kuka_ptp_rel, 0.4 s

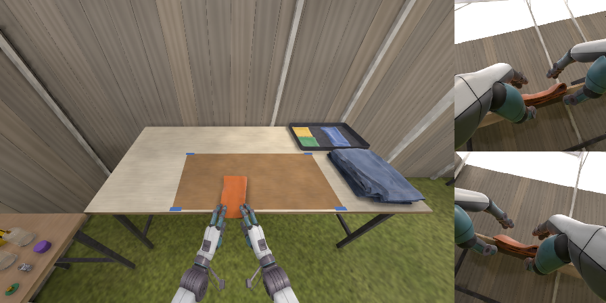R joints -21 13 -14 107 1 19 15, 440 -78 788, 76 39 -52, 56 0 83, 71, tips 22 50 152, 31 140 149, 6 143 153. L joints -19 11 -20 106 16 19 -3, 437 19 789, 77 -39 -51, -56 -1 -83, 71, tips 22 -51 152, 31 -141 149, 6 -143 153. Torso joints 562. Base. Head 0 42. Camera 120 0 1550, 74 0 -67, 0 -100 0

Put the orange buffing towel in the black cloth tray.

R: PTP_REL {A1 0.77, A2 -0.14, A3 -0.10, A4 -1.10, A5 -0.01, A6 0.45, A7 0.07}
R: GRIP(71.4)
L: PTP_REL {A1 0.79, A2 -0.04, A3 -0.09, A4 -1.06, A5 0.02, A6 0.30, A7 0.24}
